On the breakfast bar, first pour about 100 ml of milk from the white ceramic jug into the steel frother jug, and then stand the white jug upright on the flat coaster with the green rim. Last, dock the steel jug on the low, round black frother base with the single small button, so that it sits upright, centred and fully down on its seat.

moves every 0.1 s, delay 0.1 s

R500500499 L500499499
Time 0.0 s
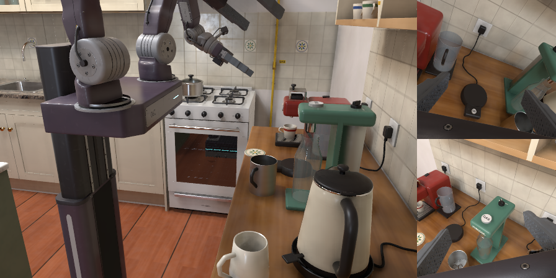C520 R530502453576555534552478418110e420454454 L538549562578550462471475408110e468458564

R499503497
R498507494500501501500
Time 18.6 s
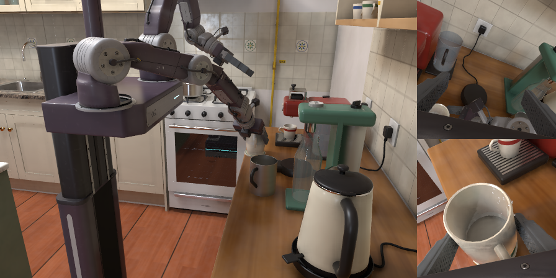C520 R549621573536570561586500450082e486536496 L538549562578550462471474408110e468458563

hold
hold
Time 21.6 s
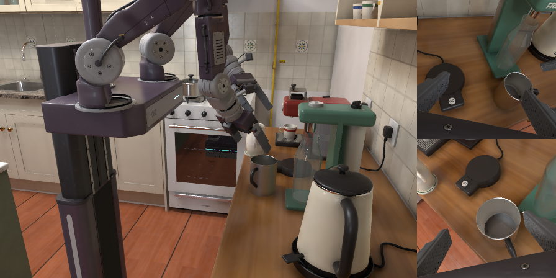C520 R532593484548578540564501423109e487477453 L544580524547569445427494431110e500472555

R492491443498507502500 L493531461508516503500
R492491443498507502500 L491531462509516502500
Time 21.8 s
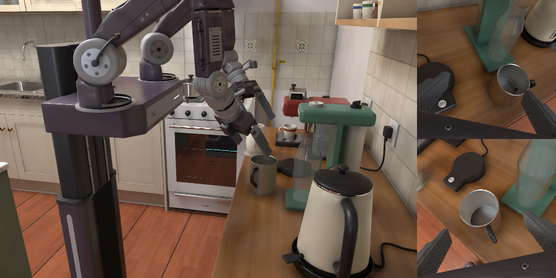C520 R531591472549579537559501419109e485474445 L543587516538574444420496440110e505476550

R493491447498507502500 L491528465508514502500
R494492453498507502500 L492524469507512502500
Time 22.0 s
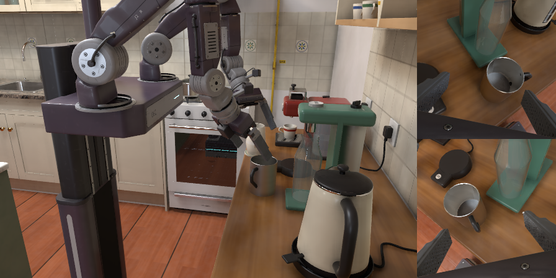C520 R529589461549580533555501417109e481472439 L542594508531578445414499450110e509479543

R494494464498505502500 L494518477505510501500
R496496477499503501500 L496512485503507501500
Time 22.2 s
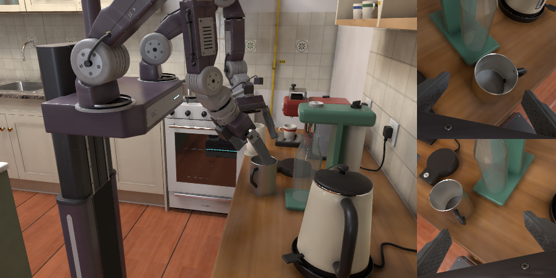C520 R528588451550581530552500414109e479470434 L540599502525580446410499457110e511482538

R498498488499502501500 L497506493502503500500
R499499495 L498502498501501500500
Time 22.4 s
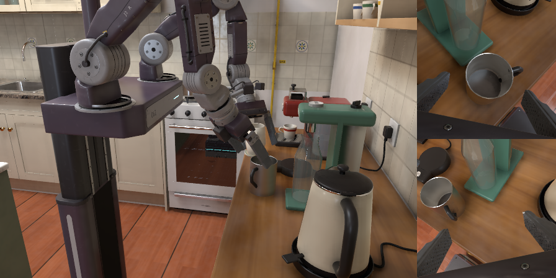C520 R527587447550582529550500414109e478470433 L540601499522582447408500461110e512483536

hold
hold
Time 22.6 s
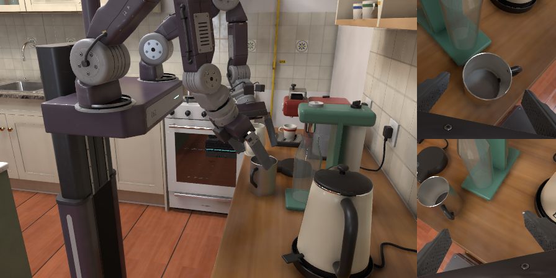C520 R527587447549582529550500413109e477470433 L540601499522582447408500461110e512483536

hold
hold
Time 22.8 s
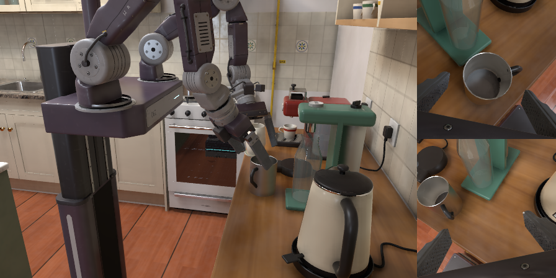C520 R527587447549582528550500413109e478470433 L540601499522582447408500461110e512483536

hold
R499499501
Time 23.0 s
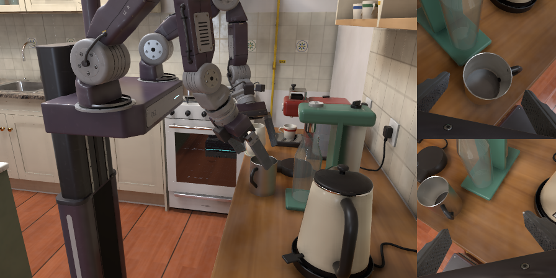C520 R527587447549582528550500413109e477470433 L540601499522582447408500461110e512483536

R499498502 L498498500
hold
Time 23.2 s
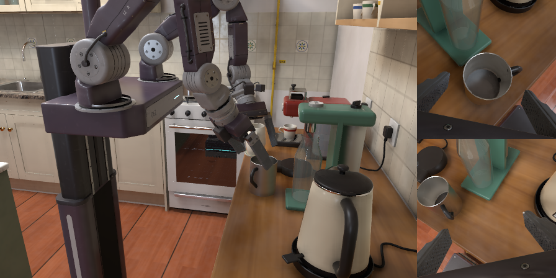C520 R527587447549582528550500413109e477470433 L540601499522582447408500461110e512483536

hold
R499500500
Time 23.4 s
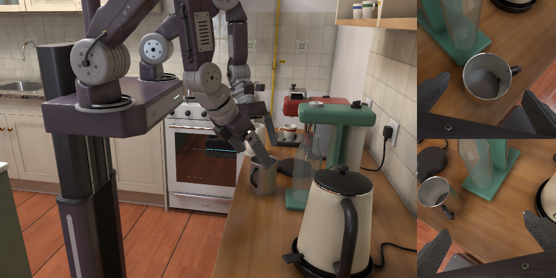C520 R527587447549582528550500413109e477470433 L539601499522582447408500461110e511483536

hold
L499500500
